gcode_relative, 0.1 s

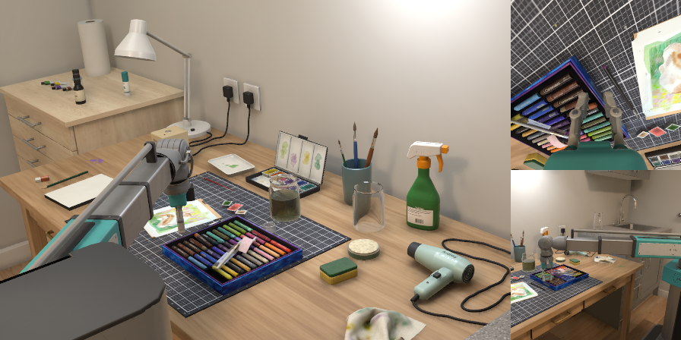R 556 -574 56, 0 0 -100, 88 -47 0, 22. Camera -814 168 826, 75 -54 -38, -61 -79 -7

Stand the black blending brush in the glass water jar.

G91 G1 X3.8 Y0.7 Z-0.3 A0.0 B0.0 C4.0 S21.9
